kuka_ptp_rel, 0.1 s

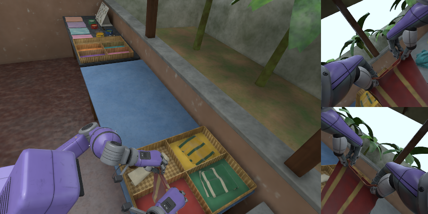R joints 111 38 -52 124 45 -88 54, 544 -56 353, 43 13 -90, 86 26 45, 0, tips 16 42 123, 22 55 126, 4 54 124, -13 49 121. L joints 110 40 -51 125 46 -87 53, 545 66 353, 42 -13 -90, -86 27 -44, 0, tips 15 -42 124, 22 -55 126, 4 -54 125, -13 -49 121. Torso joints 374. Base. Camera 318 -232 1025, 40 64 -66, 89 -44 11

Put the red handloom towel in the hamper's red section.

R: PTP_REL {A1 -0.75, A2 0.21, A3 -0.21, A4 0.10, A5 -0.54, A6 0.50, A7 0.04}
R: GRIP(0.2)
L: PTP_REL {A1 -0.77, A2 0.19, A3 -0.22, A4 0.09, A5 -0.47, A6 0.47, A7 0.05}
